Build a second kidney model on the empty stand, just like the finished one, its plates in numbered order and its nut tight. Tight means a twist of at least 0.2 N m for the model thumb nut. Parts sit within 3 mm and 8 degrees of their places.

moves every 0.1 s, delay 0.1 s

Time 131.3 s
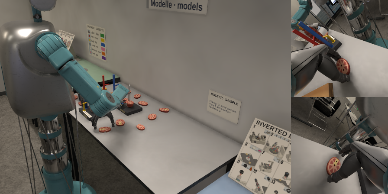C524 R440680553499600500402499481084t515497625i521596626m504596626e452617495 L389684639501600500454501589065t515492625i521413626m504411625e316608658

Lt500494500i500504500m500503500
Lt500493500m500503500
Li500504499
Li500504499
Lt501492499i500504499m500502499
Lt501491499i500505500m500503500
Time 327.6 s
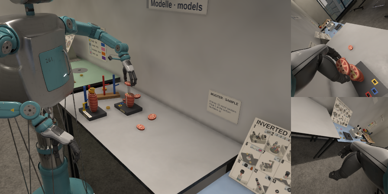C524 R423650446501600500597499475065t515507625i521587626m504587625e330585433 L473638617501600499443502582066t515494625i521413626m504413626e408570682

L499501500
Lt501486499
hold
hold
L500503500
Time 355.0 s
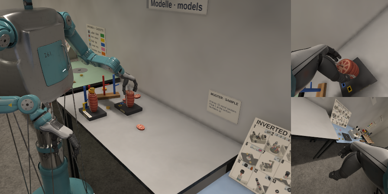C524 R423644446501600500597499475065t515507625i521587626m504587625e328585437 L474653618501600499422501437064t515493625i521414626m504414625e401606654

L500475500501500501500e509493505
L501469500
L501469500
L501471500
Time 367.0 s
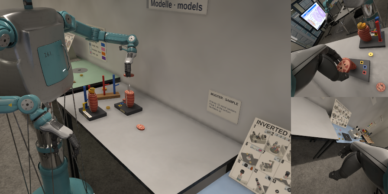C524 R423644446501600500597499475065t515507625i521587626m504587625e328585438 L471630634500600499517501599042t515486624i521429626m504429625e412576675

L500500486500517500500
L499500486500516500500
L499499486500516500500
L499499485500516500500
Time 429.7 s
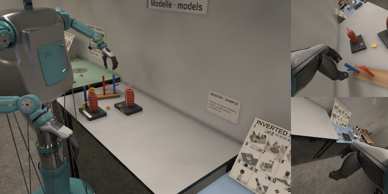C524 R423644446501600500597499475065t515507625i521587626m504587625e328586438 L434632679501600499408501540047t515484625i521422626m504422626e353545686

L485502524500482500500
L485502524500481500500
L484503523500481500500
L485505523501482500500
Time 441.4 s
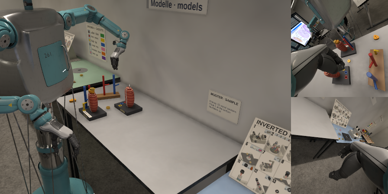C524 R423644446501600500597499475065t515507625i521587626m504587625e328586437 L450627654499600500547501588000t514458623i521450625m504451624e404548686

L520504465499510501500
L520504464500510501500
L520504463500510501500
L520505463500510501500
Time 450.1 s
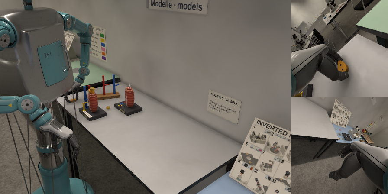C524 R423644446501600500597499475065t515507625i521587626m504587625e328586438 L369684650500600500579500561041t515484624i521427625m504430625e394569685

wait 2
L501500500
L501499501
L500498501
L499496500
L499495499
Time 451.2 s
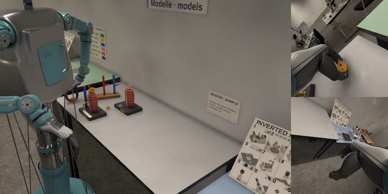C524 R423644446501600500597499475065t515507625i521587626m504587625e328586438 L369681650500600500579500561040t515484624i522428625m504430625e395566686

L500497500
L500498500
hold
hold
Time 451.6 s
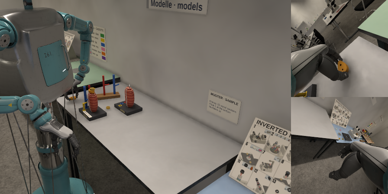C524 R423644446501600500597499475065t515507625i521587626m504587625e328586438 L369679650500600500579500561040t515484624i522428625m504430625e395565686

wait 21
L504497499
L508493499500499500500
L512489499500497500500
L515487498500496500500
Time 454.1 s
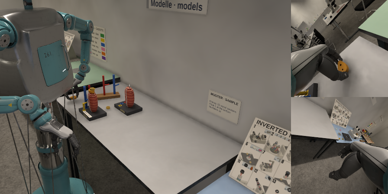C524 R423644446501600500597499475065t515507625i521587626m504587625e328586438 L372677650500600500579500562040t515484624i522428625m504430625e396562686

L518484498500495500500
L521482497500495500500
L522482498500495500500
L522482498500494500500
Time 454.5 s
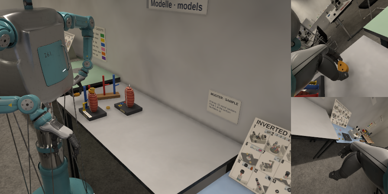C524 R423644446501600500597499475065t515507625i521587626m504587625e328586438 L380670649500600500574500567040t515484624i522428625m504430625e398555687

L522482497500493499500
L522482497500493500500
L523483497499492500500
L523484497499492500500
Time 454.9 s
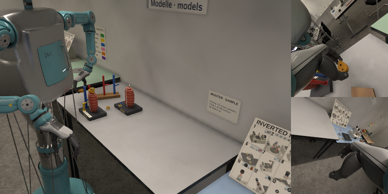C524 R423644446501600500597499475065t515507625i521587626m504587625e328586438 L389663648500600500567500574040t515484624i522428625m504430625e400548687

L524485496500491500500
L525485495500491500500
L525485495500490500500
L526486496500490500500
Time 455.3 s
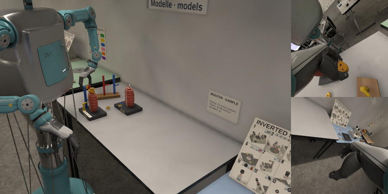C524 R423644446501600500597499475065t515507625i521587626m504587625e328586438 L399656646500600500557500582040t515484624i522428625m504430625e401542687

L526486496500490499500
L525486496500490499500
L524485496500490500500
L524485497500491500500
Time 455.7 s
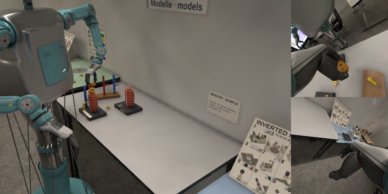C524 R423644446501600500597499475065t515507625i521587626m504587625e328586438 L410650644500600500544500590040t515484624i522428625m504430625e401538687

L524485497500491500500
L524486496499490500500
L524486495499489500500
L525487495500489500500e497498501
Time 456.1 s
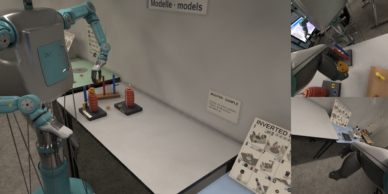C524 R423644446501600500597499475065t515507625i521587626m504587625e328586438 L421643643500600500530500595040t515484624i522428625m504430625e400535686

L525488494500489500500
L525489493500488499500
L525490492500487499500
L525490491500487500500
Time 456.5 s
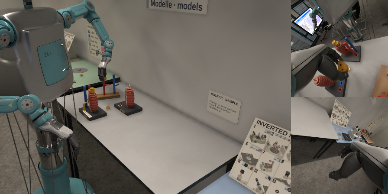C524 R423644446501600500597499475065t515507625i521587626m504587625e328585438 L431638640500600500513500599040t515484624i522428625m504430625e400535687

L524490491500487500500
L524491491500486500500
L523492490500486500500
L523492490500487499500
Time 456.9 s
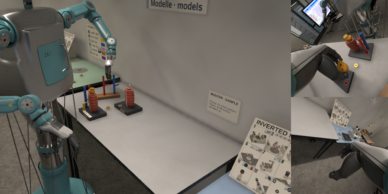C524 R423644446501600500597499475065t515507625i521587626m504587625e328585438 L442634636500600500493500600040t515484624i522428625m504430625e401536686

L524492489499487499500
L525493488499487499500
L526496488500487500500
L526497487500488500500
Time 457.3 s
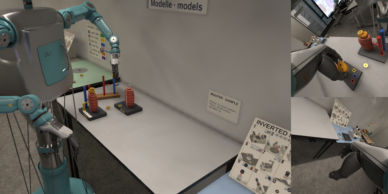C524 R423644446501600500597499475065t515507625i521587626m504587625e328585438 L451631632501600500477500597040t515484624i522428625m504430625e402538686

L525498487500488499500
L524499486500489499500
L523500486499490499500
L522501487499491499500
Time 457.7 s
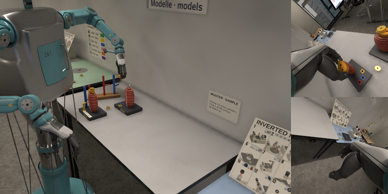C524 R423644446501600500597499475065t515507625i521587626m504587625e328585438 L463631626501600500459500591040t515484624i522428625m504430625e404551686

L520501489500491499500
L518501490500492499500
L516501491500494499500
L513501492500495499500
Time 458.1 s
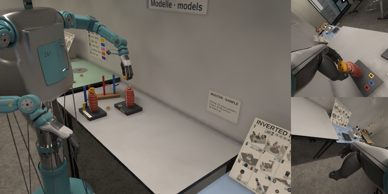C524 R423644446501600500597499475065t515507625i521587626m504587625e328585438 L471631621502600499448501585040t515484624i522428625m504430625e406561683

L510501493500496500500
L508501495500497500500
L505501497500498499500
L503500498500498499500
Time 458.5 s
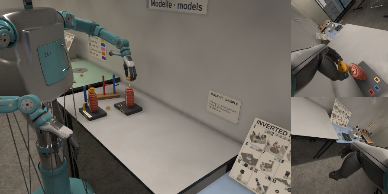C524 R423644446501600500597499475065t515507625i521587626m504587625e328585438 L475631618502600500443502582040t515484624i522428625m504430625e407566682

hold
Lt501492499i499504499
hold
hold
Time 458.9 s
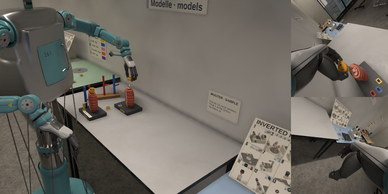C524 R423644446501600500597499475065t515507625i521587626m504587625e328585438 L476631618503600500442502582040t515484624i521428625m504430625e407566681

L498502499
L496504499
L495506498
L495507498500499501500
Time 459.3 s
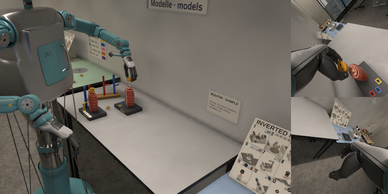C524 R423644446501600500597499475065t515507625i521587626m504587625e328585438 L475633618503600500442502582040t516484624i521427625m504430625e407566682

L496508498
L498507499
L499506500
L500504500
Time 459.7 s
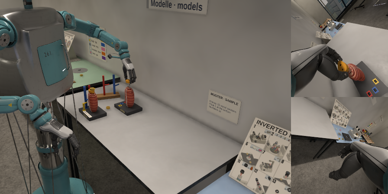C524 R423644446501600500597499475065t515507625i521587626m504587625e328585438 L473636617502600500442501581040t516484624i521427625m504430625e406567681

L500502500
L500501500
hold
hold
hold
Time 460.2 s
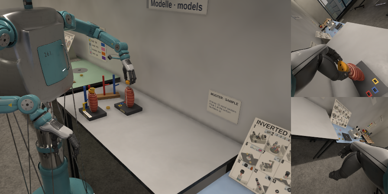C524 R423644446501600500597499475065t515507625i521587626m504587625e328585438 L473637617502600500442501581040t516484624i521427625m504430625e406568681

L500501500
L500502500
L500502500
L500502500
hold
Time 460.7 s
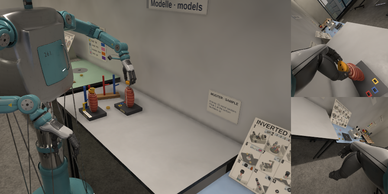C524 R423644446501600500597499475065t515507625i521587626m504587625e328585438 L473637617502600500442501581040t516484624i521427625m504430625e406568681

L499502500t499492499i500505499
L500502500
L500502500
hold
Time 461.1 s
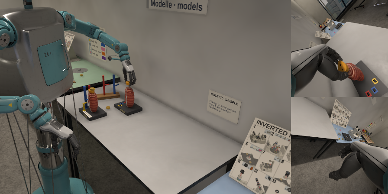C524 R423644446501600500597499475065t515507625i521587626m504587625e328585438 L473638617502600500442501581040t515484624i521428625m504430625e406569681

L500501500
L500501500
hold
hold
L500502500500500499500
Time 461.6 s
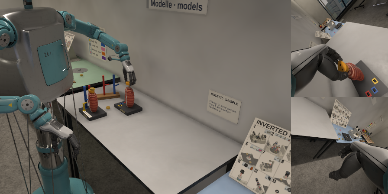C524 R423644446501600500597499475065t515507625i521587626m504587625e328585438 L473639617502600500442501581040t515484624i521428625m504429625e406569681

L499504500
L499505500500499499500
L500504500
L500504500
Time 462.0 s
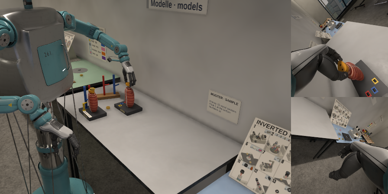C524 R423644446501600500597499475065t515507625i521587626m504587625e328585438 L473640617503600500441502581040t515484624i521428625m504429625e406570681

L500503500
L500502500
hold
L501500500
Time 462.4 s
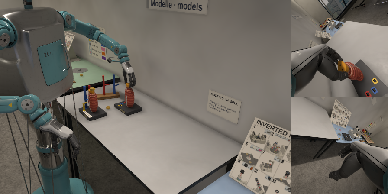C524 R423644446501600500597499475065t515507625i521587626m504587625e328585438 L473641617503600500441502581040t515484624i521428625m504429625e406570680

hold
hold
Lt501492499m500503499
hold
L500500500501501500500
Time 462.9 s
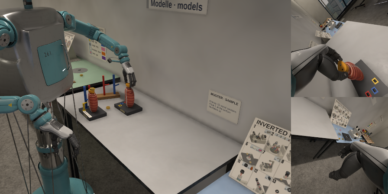C524 R423644446501600500597499475065t515507625i521587626m504587625e328585438 L473641617503600500441502581040t515484624i522428625m504430625e406570680

L500501500
hold
L501501499
L500501499
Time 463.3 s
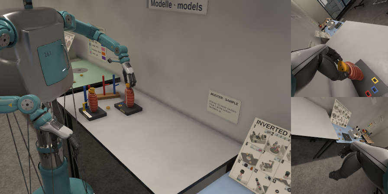C524 R423644446501600500597499475065t515507625i521587626m504587625e328585438 L473642617503600501442501581040t515484624i522428625m504430625e406571680

L500502500
hold
L500501500
L500501500
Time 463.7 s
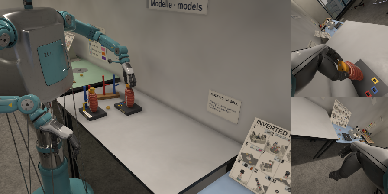C524 R423644446501600500597499475065t515507625i521587626m504587625e328585438 L473642617503600501442501581040t515484624i521428625m504430625e406571680

L499502500
hold
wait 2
L500501500
L500502500
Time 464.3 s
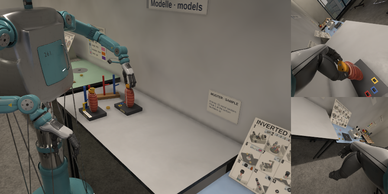C524 R423644446501600500597499475065t515507625i521587626m504587625e328585438 L473643617503600500442502581040t515484624i521428625m504430625e406572680

L501503500
L501503500
L500502500
hold
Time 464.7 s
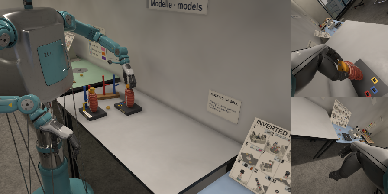C524 R423644446501600500597499475065t515507625i521587626m504587625e328585438 L473644617503600501442501581040t515484624i522428625m504430625e406572679

L500501500
hold
hold
hold
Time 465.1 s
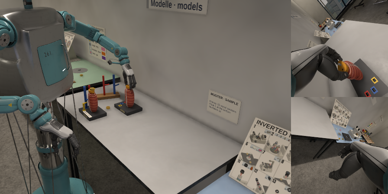C524 R423644446501600500597499475065t515507625i521587626m504587625e328585438 L473644617503600501442502581040t515484624i522428625m504430625e406573679

Lt500496500i500502500m500502500
Lt499500500i500501500m500501500
Lt500501500i500499500m500499500
Lt500501500i500498500m500498500
Lt500502500i500497500m500497500
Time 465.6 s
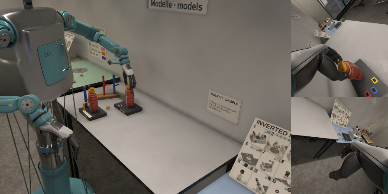C524 R423644446501600500597499475065t515507625i521587626m504587625e328585438 L473644617503600501442502581043t515485624i522427625m504429625e406573679

Lt500503500i500497500m500497500
Lt500506500i500493500m500491500
Lt500503500m500491500
Lt500501500
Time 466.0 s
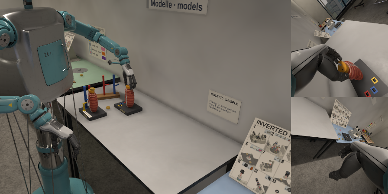C524 R423644446501600500597499475065t515507625i521587626m504587625e328585438 L473644617503600501442502581053t515490624i522421625m504422625e406573679

Lt500499500i499498500
hold
hold
L500496500
L499488499500500501500
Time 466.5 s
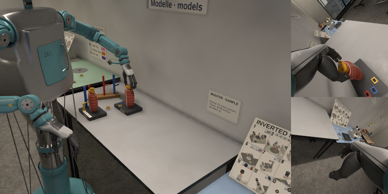C524 R423644446501600500597499475065t515507625i521587626m504587625e328585438 L473644617503600501442502581056t515489624i521418625m504418625e406572680

L499481499500500502500
L500478500500500502500
L500481501
L500488501500500501500
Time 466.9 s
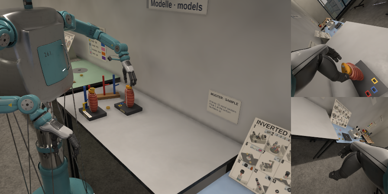C524 R423644446501600500597499475065t515507625i521587626m504587625e328585438 L473636617501600501442500581056t515489624i521418625m504418625e407568681

L501494500
hold
L500499500
hold
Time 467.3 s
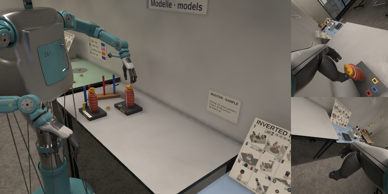C524 R423644446501600500597499475065t515507625i521587626m504587625e328585438 L473634617501600501442500581056t515489624i521418625m504418625e407567681

hold
L494501502500501500500t500499500i500501500m501501500
L486502504500503500500t500497500i500502500m501502500
L478503507500504500500t500495500i500503500m500501500
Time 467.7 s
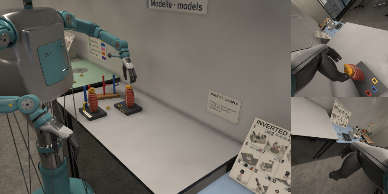C524 R423644446501600500597499475065t515507625i521587626m504587625e328585438 L471634618501600501443500582055t515489624i521418625m504418625e406564683

L472505509500505500500t500498500m500502500
L466508510500506501500t500498500m500501500
L463511509499507501500t500495500i500503500m500503500
L463518507500508500500t500501500i501500500m499500500
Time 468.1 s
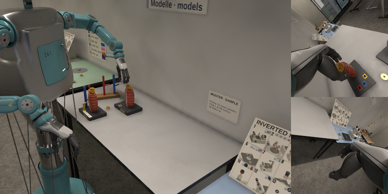C524 R423644446501600500597499475065t515507625i521587626m504587625e328585438 L459637621500600500449500586050t515485624i521421625m504420625e403551686

L466524505500508500500t500496500i500503500m500502500
L470529502500507500500t500499500i500502500m500502500
L474532501500507500500t500497500m500501500
L478535499500506501500t500494499i500504499m500502499
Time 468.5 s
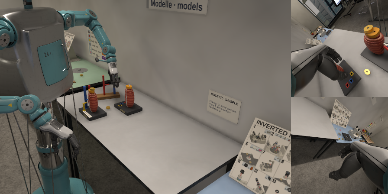C524 R423644446501600500597499475065t515507625i521587626m504587625e328585438 L445647623501600500459500591044t515482625i521424625m504422625e402552686

L482538499500505501500t500499500i500501500m500501500
L488537498500503500500t500501500m500502500
L492535497
L495531497
